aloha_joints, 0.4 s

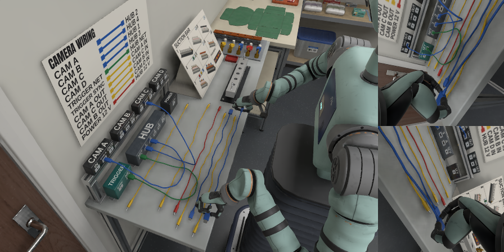R joints 8 51 -43 135 34 -114 88, 323 -266 37, 0 -36 -93, 100 0 0, 3, tips 15 28 89, 16 50 90, 6 36 57. L joints -6 30 -27 135 22 -111 63, 320 263 37, -1 36 -93, -100 -2 0, 5, tips 14 -26 90, 15 -51 91, 6 -36 57. Torso joints 330. Base. Camera 248 628 829, 24 -65 -72, -94 -35 0
[-0.101, 0.532, -0.467, 2.350, 0.389, -1.931, 1.103, 0.07, 0.014, -0.026, 0.090, 0.015, -0.051, 0.091, 0.006, -0.036, 0.057, 0.135, 0.882, -0.749, 2.359, 0.602, -1.986, 1.533, 0.03, 0.015, 0.028, 0.089, 0.016, 0.050, 0.090, 0.006, 0.036, 0.057, 0.330, 0.000, 0.000, 0.000]

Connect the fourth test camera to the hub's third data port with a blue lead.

[-0.096, 0.516, -0.452, 2.368, 0.409, -1.969, 1.095, 0.00, 0.015, -0.032, 0.087, 0.016, -0.045, 0.088, 0.006, -0.037, 0.053, 0.138, 0.879, -0.735, 2.377, 0.630, -2.019, 1.538, 0.00, 0.015, 0.034, 0.087, 0.017, 0.044, 0.088, 0.006, 0.036, 0.054, 0.330, 0.000, 0.000, 0.000]
